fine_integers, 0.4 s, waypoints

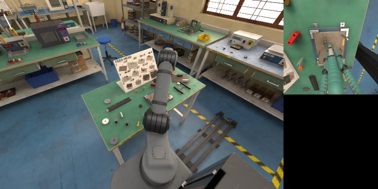R 473 -421 68, 0 0 -100, -76 -65 0, 23. Base. Camera 5 122 761, 56 -40 -72, -58 -81 0
47301,-42145,6796,28496,-13194,-18,2296,0,0,0

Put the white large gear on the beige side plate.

48036,-35207,9933,28724,-12745,-41,2912,0,6,0
